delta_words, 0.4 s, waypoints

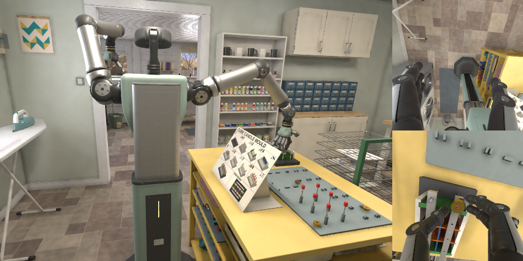R 565 486 1394, -2 100 -1, -85 -2 -52, 34, tips 0 -26 145, 23 24 146, 0 25 146, -23 101 131. L -539 69 1548, 0 100 0, 97 0 23, 126, tips 0 76 145, 23 -74 147, 0 -74 147, -23 -74 147. Base. Camera 1432, 1 26 96, 100 -3 0

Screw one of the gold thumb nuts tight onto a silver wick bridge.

R up 1 near 2 tipaway 0 close 18t500508500i500494500m500493500r500503497 L right 0 tipaway 0 B500500500
